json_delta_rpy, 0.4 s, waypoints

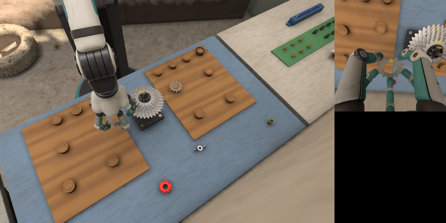R 612 -2 167, 1 0 -100, 59 81 0, 63, tips 0 -40 146, 38 -12 147, 23 31 146, -23 32 147, -37 -12 146. Base. Camera 942 21 770, -43 20 -88, 33 94 5

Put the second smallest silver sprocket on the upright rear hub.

{"arm": {"position": {"x": -48.7, "y": 83.1, "z": 27.6}, "rotation": {"roll": 0.1, "pitch": 0.5, "yaw": -1.7}, "grip": 0.38, "thumb": {"thumb_x": 0.0, "thumb_y": 0.3, "thumb_z": -0.4}, "index": {"index_x": -2.6, "index_y": 0.8, "index_z": -0.7}, "middle": {"middle_x": -1.7, "middle_y": -1.9, "middle_z": -0.7}, "ring": {"ring_x": 1.0, "ring_y": -1.5, "ring_z": -0.8}, "little": {"little_x": 2.6, "little_y": 0.9, "little_z": -0.7}}, "base": {"forward": -0.2, "left": 0.0, "turn_left": 0.0}}
